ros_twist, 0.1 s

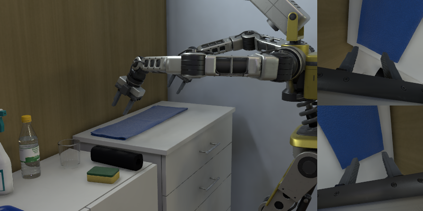R 668 -201 972, 51 1 -86, 86 0 51, 52. L 665 297 972, 51 4 -86, -86 1 -51, 51. Camera -260 1643 1331, 47 -86 -21, -88 -48 -2

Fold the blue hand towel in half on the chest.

right_twist: {linear: {x: -0.200, y: -0.003, z: 0.083}, angular: {x: -0.02, y: 0.41, z: -0.01}}
right_gripper: {position: 0.056}
left_twist: {linear: {x: -0.195, y: -0.004, z: 0.083}, angular: {x: -0.05, y: 0.47, z: 0.01}}
left_gripper: {position: 0.055}
